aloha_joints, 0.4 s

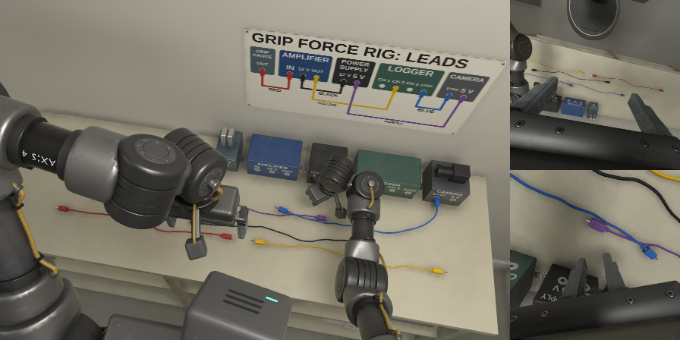R joints 40 -5 3 58 -69 -92 31, 618 -132 62, 11 8 -99, -62 78 -1, 26. L joints 145 18 -89 126 -67 52 -150, 304 89 546, 0 0 -100, 0 100 0, 110. Torso joints 845. Base. Camera 57 -42 1235, 47 9 -88, 18 -98 -1
[2.537, 0.321, -1.545, 2.204, -1.163, 0.913, -2.613, 1.00, 0.690, -0.096, 0.055, 1.008, -1.198, -1.601, 0.534, 0.24, 0.845, 0.000, 0.000, 0.000]

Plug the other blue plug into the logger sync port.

[2.537, 0.321, -1.545, 2.204, -1.163, 0.913, -2.612, 1.00, 0.703, -0.130, -0.015, 0.958, -1.239, -1.557, 0.436, 0.24, 0.845, 0.000, 0.000, 0.000]
